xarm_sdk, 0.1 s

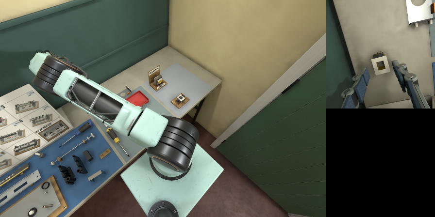R 690 142 61, 0 0 -100, -100 -7 0, 54. Base. Camera -29 90 744, 39 -35 -85, -67 -74 0
arm.set_servo_cartesian([690.3, 141.9, 61.2, 179.7, -0.1, -86.2])
arm.set_gripper_position(331)
base.move(0.0, 0.0, 0.0)

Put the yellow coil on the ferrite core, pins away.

arm.set_servo_cartesian([690.0, 140.7, 61.3, 179.9, 0.1, -85.9])
base.move(0.0, 0.1, 0.0)
